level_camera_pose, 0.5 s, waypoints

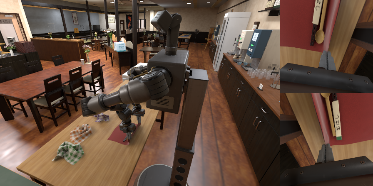R -1 774 977, 12 99 -5, -92 13 36, 2. L -74 774 787, 12 99 -5, 92 -13 -37, 2. Base. Camera 841, 0 45 89, 100 0 0
R500694494512599495408513536002 L481693447512599495592487463002 B500500500

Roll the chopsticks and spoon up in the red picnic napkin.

R492693497524597491410526536005 L474693450524597490590474464000
